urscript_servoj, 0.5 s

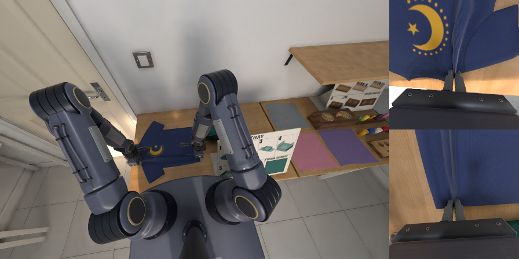R joints -29 64 -14 118 -48 9 -20, 348 -70 15, 0 0 -100, 100 0 0, 6. L joints 5 52 -20 120 -43 5 -64, 353 284 14, 0 0 -100, -100 0 0, 5. Torso joints 589. Base. Head -8 58. Camera 41 -8 808, 52 -7 -85, -14 -99 0
servoj([-0.4997, 1.1252, -0.2392, 2.0550, -0.8382, 0.1498, -0.3533]) # right
rq_move(242) # right
servoj([0.0899, 0.9001, -0.3484, 2.0954, -0.7486, 0.0920, -1.1234]) # left
rq_move(244) # left
set_torso([0.589])
set_base([0.000, 0.000, 0.0000])
set_head([-0.1380, 1.0109])

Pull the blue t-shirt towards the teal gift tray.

servoj([-0.4955, 1.1076, -0.2273, 2.0605, -0.8355, 0.1671, -0.3580]) # right
rq_move(239) # right
servoj([0.0961, 0.8775, -0.3364, 2.1014, -0.7491, 0.1137, -1.1293]) # left
rq_move(255) # left
set_base([0.000, 0.000, -0.0003])
set_head([-0.1397, 1.0111])
